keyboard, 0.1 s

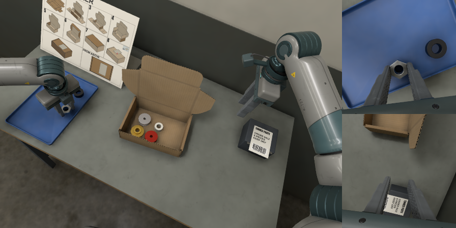R 313 571 370, -5 100 1, 27 0 96, 39. L -298 788 438, -11 99 8, 65 1 76, 36. Camera 806, 12 86 49, 99 -14 0

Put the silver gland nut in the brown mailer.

L> d5 r15 s1 e1 x10
